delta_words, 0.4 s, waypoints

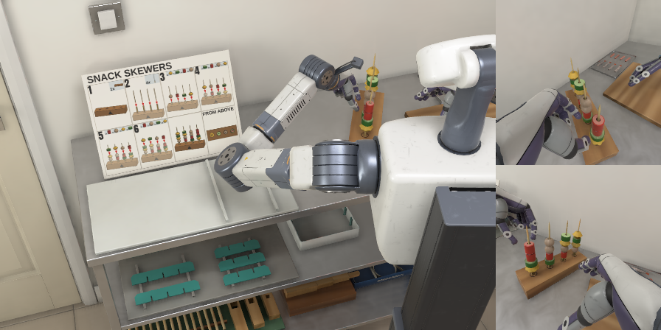R 497 1108 1365, -48 88 -2, -30 -14 94, 96, tips 15 -12 123, 21 106 124, 4 106 125, -13 107 122, -28 104 102. L 295 1092 1390, 49 86 -10, -21 0 -98, 19, tips 15 -23 124, 15 -71 126, 6 -43 73, -10 -39 65, -21 -38 59. Base. Camera 1261, -1 69 72, 100 1 0

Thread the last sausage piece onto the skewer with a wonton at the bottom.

R right 0 L left 28 up 12 near 2 close 1t500500500i500500500m500500500r500499500l500500500 B500500500
